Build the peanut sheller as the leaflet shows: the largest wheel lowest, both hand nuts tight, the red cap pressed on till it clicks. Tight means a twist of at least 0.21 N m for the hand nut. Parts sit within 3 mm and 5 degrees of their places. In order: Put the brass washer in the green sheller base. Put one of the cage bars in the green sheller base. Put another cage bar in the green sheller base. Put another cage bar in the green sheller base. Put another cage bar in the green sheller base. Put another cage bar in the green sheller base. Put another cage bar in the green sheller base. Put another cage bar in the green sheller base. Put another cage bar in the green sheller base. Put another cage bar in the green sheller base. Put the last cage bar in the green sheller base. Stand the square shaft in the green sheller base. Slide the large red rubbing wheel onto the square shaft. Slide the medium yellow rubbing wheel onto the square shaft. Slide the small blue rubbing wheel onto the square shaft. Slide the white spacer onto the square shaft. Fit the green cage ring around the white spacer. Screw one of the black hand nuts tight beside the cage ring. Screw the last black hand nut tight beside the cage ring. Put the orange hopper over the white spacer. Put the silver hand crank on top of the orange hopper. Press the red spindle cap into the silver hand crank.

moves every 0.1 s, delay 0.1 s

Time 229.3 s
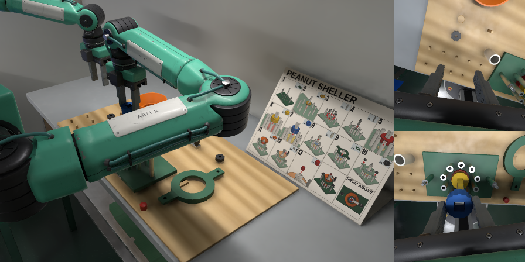C533 R454627475500600500578500437045e514585405 L420633533500600499575499433051e328562539

R501503498
R500502498
R500502499
R500502499
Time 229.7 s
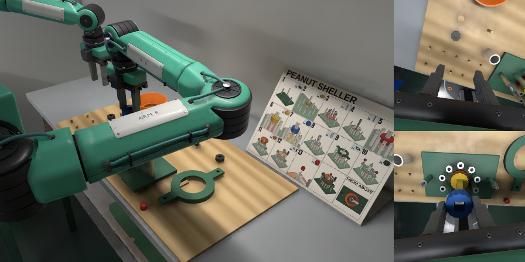C533 R454629475500600500578500437045e514587405 L420633533500600499575499433051e328562539

R499502499
R499501499
hold
R500500498
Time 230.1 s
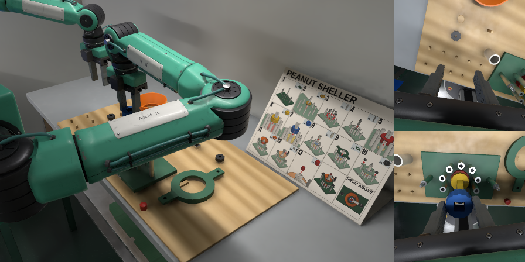C533 R454630475500600500578500437045e514587405 L420633533500600499575499433051e328562539

hold
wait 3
R500500499
hold
R501501499
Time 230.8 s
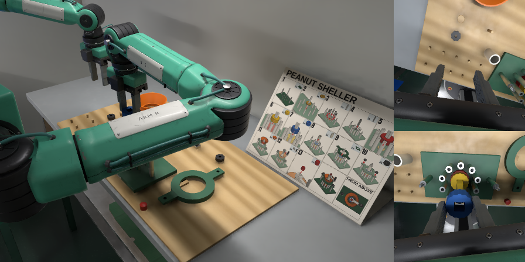C533 R454630475500600500578500437045e514587405 L420633533500600499575499433051e328562539

hold
R500501498
hold
R500501499
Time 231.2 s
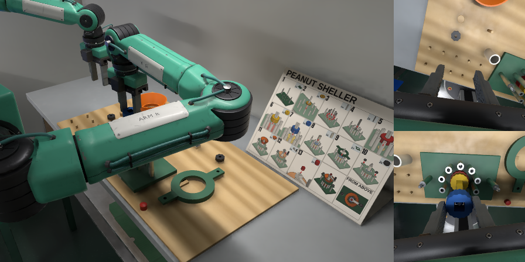C533 R454631475500600500578500437045e514588405 L420633533500600499575499433051e328562539

hold
R500501499
R500501499
R500501499
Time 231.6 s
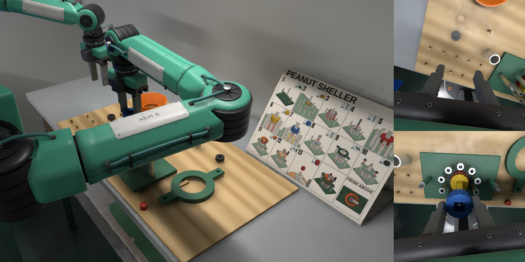C533 R454631475500600500578500437045e514588405 L420633533500600499575499433051e328562539

R500501499
R499501499
R499502499
R499504499
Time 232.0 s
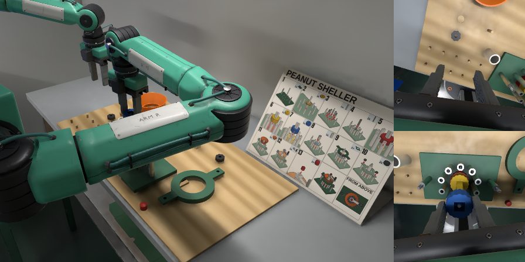C533 R454632475500600500578500437045e514589405 L420633533500600499575499433051e328562539

R499505498
R499505498
R500505499
R500505499
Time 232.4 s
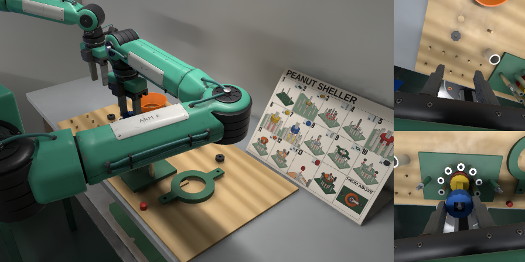C533 R454634475500600500578500437045e514590405 L420633533500600499575499433051e328562539

R500505499
R500505499
R500505499
R500504499
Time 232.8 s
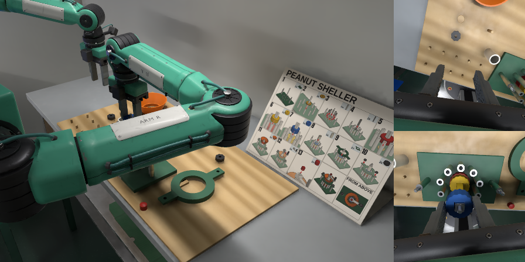C533 R454637475500600500578500437045e514591405 L420633533500600499575499433051e328562539

R500504499
R500504499
R500505498
R500505498
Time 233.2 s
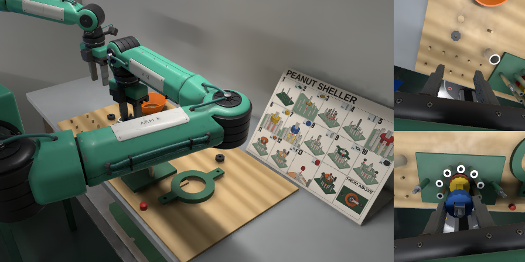C533 R454639475500600500578500437045e514593405 L420633533500600499575499433051e328562539

R500505498
R500505499
R500505499
R499505499
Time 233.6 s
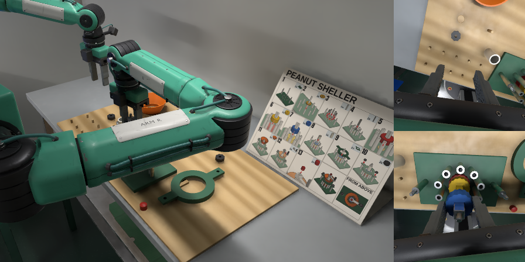C533 R454642475500600500578500437045e515594404 L420633533500600499575499433051e328562539

R499505499
R499505499
R500505498
R500504498
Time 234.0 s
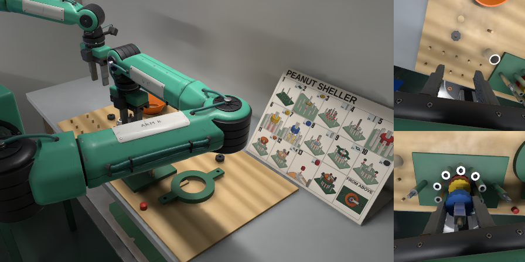C533 R454644475500600500578500437045e514595404 L420633533500600499575499433051e328562539

R500504498
R499505498
R499505499
R500505499e499501501
